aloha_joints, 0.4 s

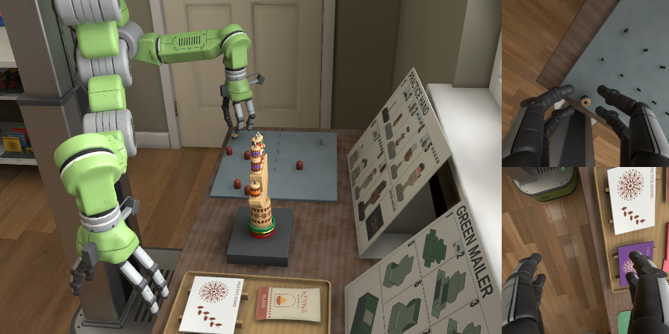R joints 72 -16 61 72 109 161 49, 200 -564 135, 0 1 -100, 98 -20 0, 126, tips 18 -74 147, 18 74 147, -18 74 147, -18 -74 147. L joints 1 -68 72 92 141 118 -94, 282 198 54, 0 0 -100, 59 -81 1, 33, tips 19 25 147, 18 -24 147, -18 -25 147, -18 24 147. Torso joints 671. Base. Camera 533 -1164 771, -14 84 -53, 99 13 -5
[0.012, -1.179, 1.256, 1.600, 2.453, 2.058, -1.648, 0.26, 0.019, 0.025, 0.147, 0.018, -0.024, 0.147, -0.018, -0.025, 0.147, -0.018, 0.024, 0.147, 1.255, -0.277, 1.060, 1.252, 1.902, 2.802, 0.850, 1.00, 0.018, -0.074, 0.147, 0.018, 0.074, 0.147, -0.018, 0.074, 0.147, -0.018, -0.074, 0.147, 0.671, 0.000, 0.000, 0.000]

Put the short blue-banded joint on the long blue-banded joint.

[0.004, -1.173, 1.258, 1.594, 2.448, 2.061, -1.642, 0.26, 0.019, 0.025, 0.147, 0.018, -0.025, 0.147, -0.018, -0.025, 0.147, -0.018, 0.024, 0.147, 1.255, -0.277, 1.060, 1.252, 1.902, 2.802, 0.850, 1.00, 0.018, -0.074, 0.147, 0.018, 0.074, 0.147, -0.018, 0.074, 0.147, -0.018, -0.074, 0.147, 0.671, 0.000, 0.000, 0.000]
